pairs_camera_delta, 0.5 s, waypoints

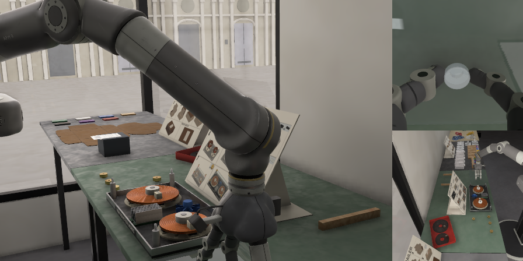R 84 267 773, 1 97 24, -41 -21 89, 25, tips 0 -26 175, 30 111 168, 0 22 177, -30 114 165. Base. Camera 1292, -4 -98 -19

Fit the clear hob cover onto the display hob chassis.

position x=-2 y=-42 z=-7 rotation rx=+0.1 ry=+0.5 rz=-0.4 grip=-14 thumb thumb_x=+0 thumb_y=+23 thumb_z=-8 index index_x=+0 index_y=-7 index_z=+4 middle middle_x=+0 middle_y=-32 middle_z=-14 ring ring_x=+0 ring_y=-16 ring_z=+10 | base forward=+0 left=+0 turn_left=+0.0
